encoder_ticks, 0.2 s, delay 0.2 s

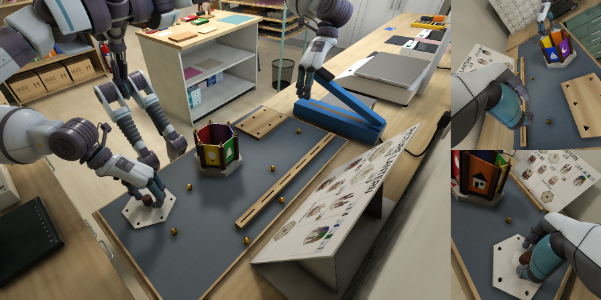R joints 72 72 -57 116 65 -49 14, 654 -314 47, 0 0 -100, 86 51 0, 41, tips 21 27 153, 30 89 154, 5 89 154. L joints 126 54 -104 85 126 -58 -55, 790 276 194, 0 0 -100, -27 96 0, 26, tips 21 -34 153, 30 -81 154, 6 -81 154. Torso joints 431. Base. Camera 1161 -437 610, -57 49 -66, 70 71 -7
2863,2862,1397,3370,2782,1488,2206,41,21,27,153,30,89,154,5,89,154,3482,2663,861,3010,3477,1383,1419,26,21,-34,153,30,-81,154,6,-81,154,431,0,0,2048

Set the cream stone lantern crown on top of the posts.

2863,2862,1397,3370,2783,1488,2206,30,22,33,153,30,83,154,5,81,154,3482,2663,861,3010,3477,1383,1419,26,21,-34,154,30,-81,155,6,-81,154,431,0,0,2048
